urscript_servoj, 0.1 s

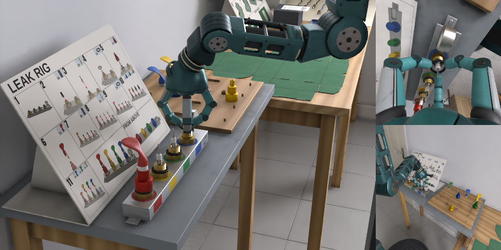R joints -14 -6 106 -25 -69 -140, 401 38 54, 0 0 -100, -92 39 0, 28, tips 0 -23 136, 19 11 137, -19 11 137. Torso joints 842. Base. Camera 262 1167 605, 11 -90 -43, -99 -12 0
servoj([-0.2500, -0.0999, 1.8560, -0.4302, -1.2010, -2.4512])
rq_move(207)
set_thumb([0.000, -0.023, 0.136])
set_index([0.019, 0.011, 0.137])
set_middle([-0.019, 0.011, 0.137])
set_torso([0.842])
set_base([0.000, 0.000, 0.0000])

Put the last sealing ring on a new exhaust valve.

servoj([-0.2497, -0.1028, 1.8284, -0.4361, -1.1712, -2.4365])
rq_move(232)
set_thumb([0.000, -0.021, 0.135])
set_index([0.017, 0.008, 0.135])
set_middle([-0.016, 0.008, 0.135])
